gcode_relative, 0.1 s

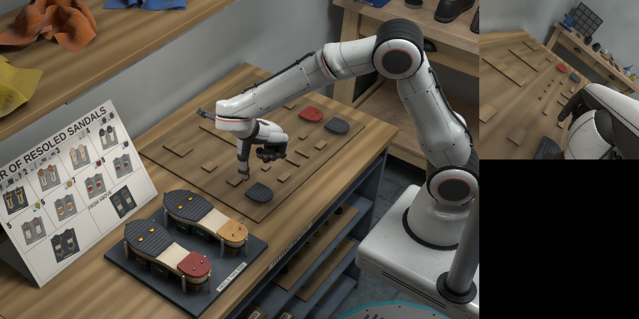R 550 99 921, 0 2 -100, -1 -100 -2, 46, tips 21 20 177, 21 113 178, 9 62 106, -14 57 94, -31 55 85. Base. Camera -233 1222 2130, 45 -60 -66, -79 -61 2

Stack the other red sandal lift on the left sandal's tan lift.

G91 G1 X4.7 Y-24.0 Z-2.7 A0.0 B0.4 C-0.4 S45.9
